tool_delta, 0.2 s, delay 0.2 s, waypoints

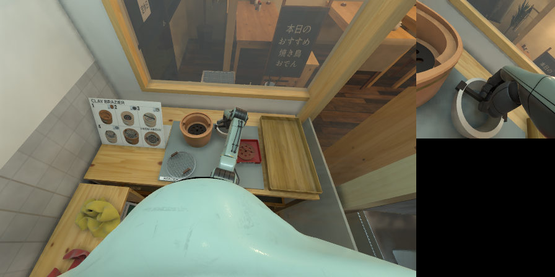R 125 809 637, 0 100 0, -7 0 100, 8, tips 20 41 149, 31 69 150, 8 68 150, -13 49 80. Camera 876, 0 84 55, 100 0 0

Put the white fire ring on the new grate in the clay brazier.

R500500500500500502492t502521493i498490497m499489495r500500496
